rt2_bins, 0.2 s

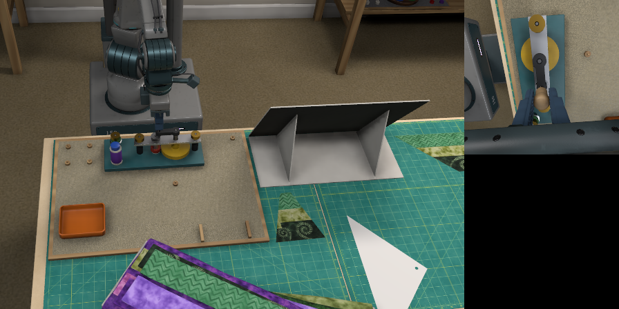R 371 64 142, 0 0 -100, 100 0 0, 21. Base. Camera 1443 -17 1223, -65 18 -74, 16 98 9

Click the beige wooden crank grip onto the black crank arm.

0 129 129 127 128 128 128 225 128 128 128
